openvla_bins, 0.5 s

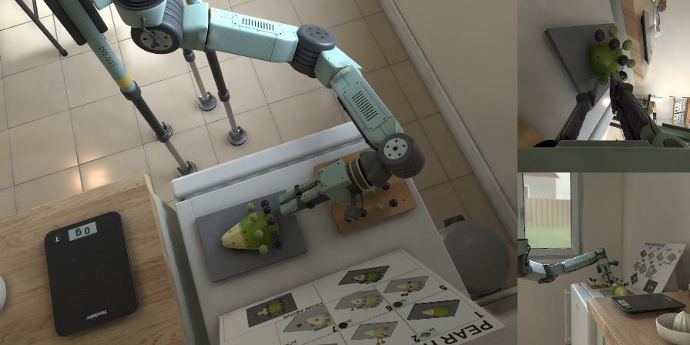R 71 71 805, -79 41 44, -60 -41 -69, 21. Base. Camera 1699, -6 -32 -94

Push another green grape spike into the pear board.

139 122 120 132 150 126 52 128 128 128
